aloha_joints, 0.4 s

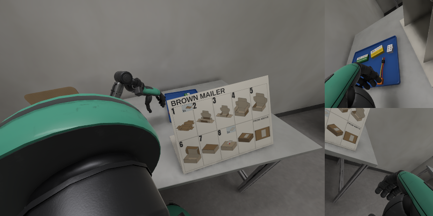R joints 12 37 14 132 62 -87 -9, 441 -240 954, 14 10 -98, 81 56 17, 42, tips 15 18 124, 21 75 125, 4 75 125, -12 76 122, -28 78 109. L joints -19 31 66 131 69 -97 -16, 290 484 938, 0 0 -100, -100 3 0, 58, tips 15 -10 125, 21 -83 126, 4 -83 125, -13 -83 122, -27 -86 110. Torso joints 224. Base. Head 57 34. Camera 113 74 1285, 36 69 -63, 83 -54 -12
[-0.339, 0.548, 1.147, 2.286, 1.196, -1.685, -0.273, 0.61, 0.015, -0.010, 0.125, 0.021, -0.083, 0.126, 0.004, -0.083, 0.125, -0.013, -0.083, 0.122, -0.027, -0.086, 0.110, 0.217, 0.653, 0.237, 2.311, 1.077, -1.522, -0.159, 0.44, 0.015, 0.018, 0.124, 0.021, 0.075, 0.125, 0.004, 0.075, 0.125, -0.012, 0.076, 0.122, -0.028, 0.078, 0.109, 0.224, 0.000, 0.000, 0.000, 0.999, 0.601]

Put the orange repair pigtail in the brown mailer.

[-0.313, 0.576, 1.026, 2.301, 0.960, -1.616, 0.010, 0.47, 0.015, -0.017, 0.125, 0.021, -0.077, 0.126, 0.004, -0.076, 0.125, -0.013, -0.077, 0.122, -0.027, -0.079, 0.109, 0.216, 0.653, 0.237, 2.311, 1.077, -1.522, -0.160, 0.44, 0.015, 0.018, 0.124, 0.021, 0.076, 0.125, 0.004, 0.075, 0.126, -0.012, 0.076, 0.122, -0.027, 0.078, 0.109, 0.224, 0.000, 0.000, 0.000, 0.998, 0.601]
